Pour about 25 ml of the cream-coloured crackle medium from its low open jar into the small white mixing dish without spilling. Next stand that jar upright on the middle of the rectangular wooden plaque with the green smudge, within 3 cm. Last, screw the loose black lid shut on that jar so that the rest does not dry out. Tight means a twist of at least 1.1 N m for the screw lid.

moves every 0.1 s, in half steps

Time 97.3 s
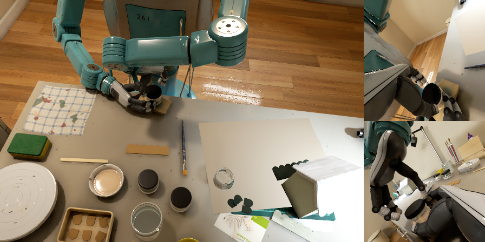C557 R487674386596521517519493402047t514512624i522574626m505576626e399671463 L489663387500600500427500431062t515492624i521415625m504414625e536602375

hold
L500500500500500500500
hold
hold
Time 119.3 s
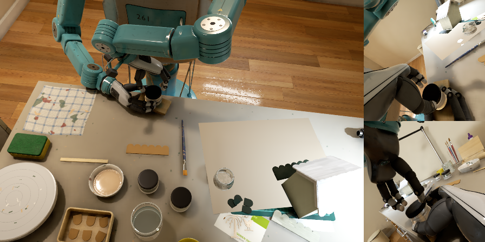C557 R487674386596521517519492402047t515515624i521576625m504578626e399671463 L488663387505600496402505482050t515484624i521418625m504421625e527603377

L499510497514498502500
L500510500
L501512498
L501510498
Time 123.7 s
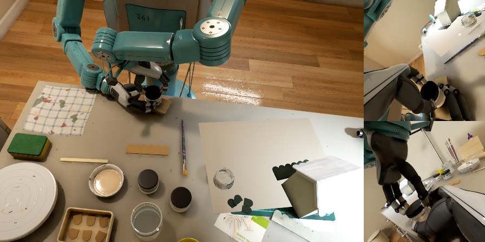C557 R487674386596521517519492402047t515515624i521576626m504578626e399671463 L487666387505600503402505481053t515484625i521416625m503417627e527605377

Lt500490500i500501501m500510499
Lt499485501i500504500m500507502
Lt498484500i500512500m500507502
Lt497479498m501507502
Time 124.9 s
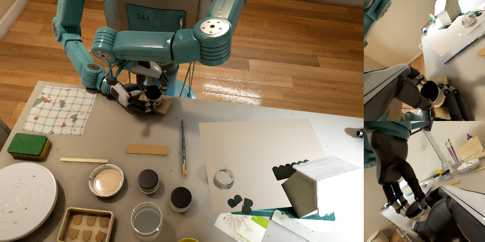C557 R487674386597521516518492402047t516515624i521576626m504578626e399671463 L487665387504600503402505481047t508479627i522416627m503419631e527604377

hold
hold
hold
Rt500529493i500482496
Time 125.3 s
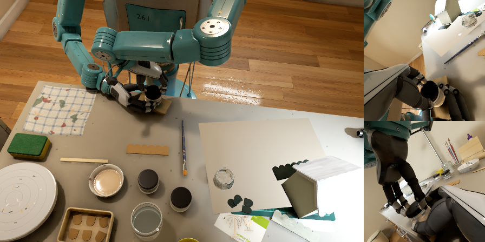C557 R487674386596521516518492402047t516515624i521576626m504578626e399671463 L487665387504600503402505481047t508479627i522416627m503419631e527604377

hold
hold
hold
Lt506482497i499509499m501506499
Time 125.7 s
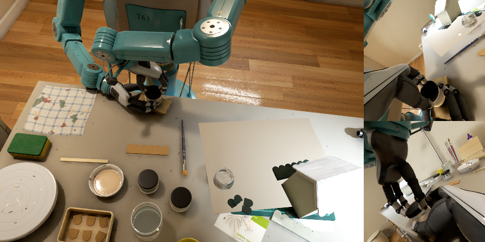C557 R487674386596521516518492402047t516515624i521576626m504578626e399671463 L487665387504600503402505481046t508479627i522416627m503419631e527604377

Lt511475496i499514499m501508498
Lt513475496
hold
Lt507475495i499515499m501507499
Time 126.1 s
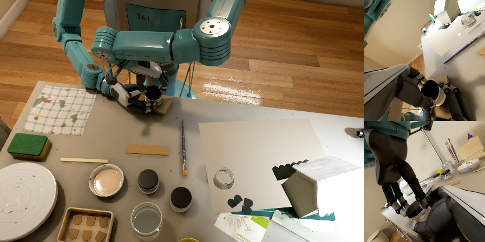C557 R487674386596521517518492402047t515516624i521577626m504578626e399671463 L487665387504600503402505481047t514479627i522415626m503419630e527604377

Lt504474495
Lt501474494m501506498
Lt500474494
hold
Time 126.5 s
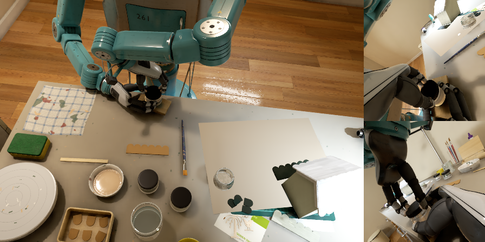C557 R487674386596521517519493402047t515516624i521577626m504578626e399671463 L487665387504600503402505481047t512478627i522415626m504418629e527604377

hold
hold
L503502499500506500500
L503502499500512500500
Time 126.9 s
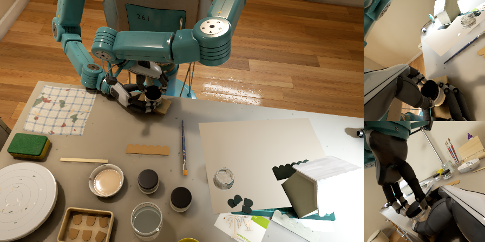C557 R487674386596521516518493402047t515516624i521577626m504578626e399671463 L487666387504600503402504482047t512478627i522415626m504418629e527604377

L503502499501514498500
L501502498501514498500
L501502498498514499500
L503502499498514499500
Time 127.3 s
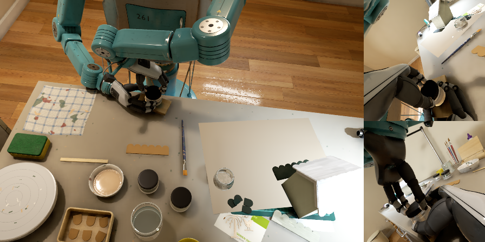C557 R487674386596521516518492402047t515516624i521577626m504578626e399671463 L487666387505600502400505491047t514478627i521415626m504418629e526604377

L503502499500510500500
hold
hold
hold
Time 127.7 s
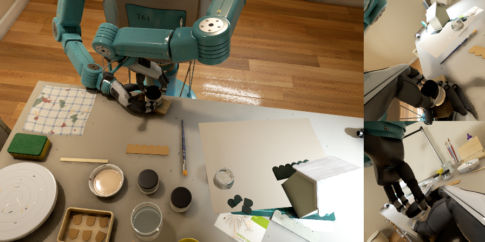C557 R487674386597521516518492402047t515516624i521577626m504578626e399671463 L487666387504600502400504495047t515478627i521415626m503419629e527604377

L501502498499508497500
L501502498499514497500
L501502498500516500500
L503502497500514500500
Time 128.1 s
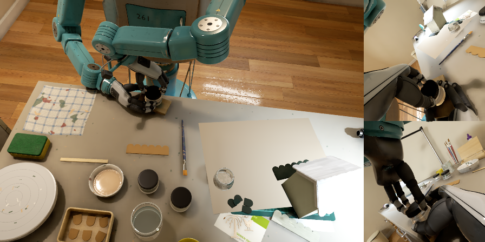C557 R487674386597521516518492402047t516516624i521577626m504578626e399671463 L487666387505600502400505501047t516478627i521414626m503419629e526603377

L503502497500510500500
L502502496
hold
hold
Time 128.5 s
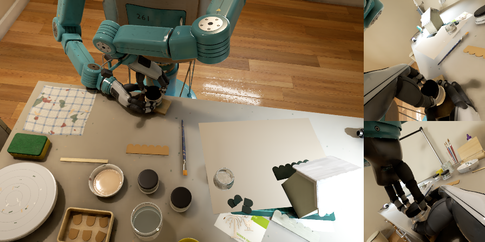C557 R487674386597521515517492402047t516516624i521577626m504578626e399671463 L487666387504600502400504505047t517478627i521414626m503419629e526603377

hold
hold
hold
hold
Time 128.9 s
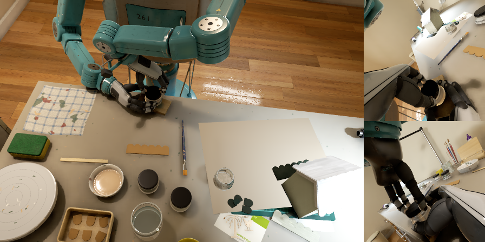C557 R487674386597521515517492402047t516516624i521577626m504578626e399671463 L487666387504600502400504505047t517478627i521414626m503419629e526603377

hold
L503502499499510497500
L503502499499518497500
L502504501500522500500
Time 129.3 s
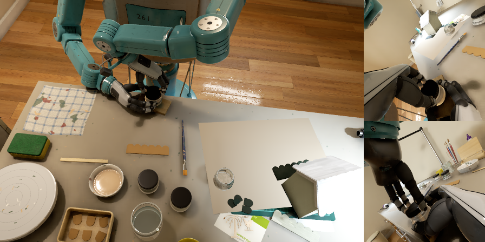C557 R487674386597521515517492402047t516516624i521577626m504578626e399671463 L487665388505600501401505510047t518478627i521414626m503419629e526603377

L502504501500520500500
hold
L503502499501508498500
hold
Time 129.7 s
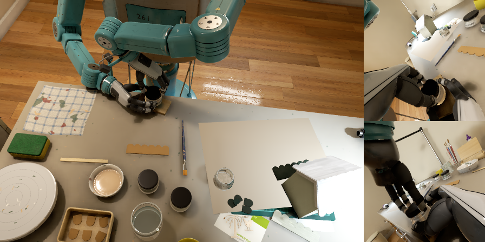C557 R487674386597521515517492402047t516515624i521577626m504578626e399671464 L487666388505600501402504517046t521478627i520414626m503419629e526602377

hold
L502504496
L502504496498506499500
L503504499498514499500
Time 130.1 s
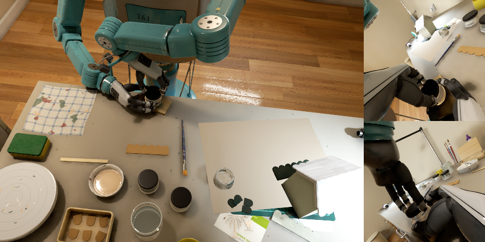C557 R487674386597521515517492402047t516515624i521577626m504578626e399671464 L487666388505600501402504518046t521478627i520414626m503419629e526602377

L503504499498520499500
L503504499501522498500
L502504496501518498500
L502502496500512500500
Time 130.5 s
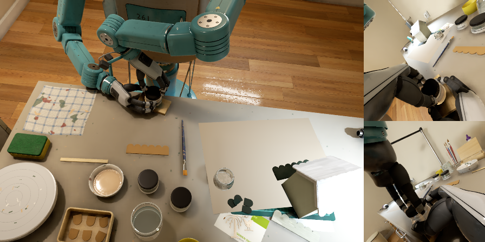C557 R487674386597521515517492402047t516516624i521577626m504578626e399671464 L487666388505600501404505529045t520477627i519414626m503421629e525601377

hold
hold
hold
hold
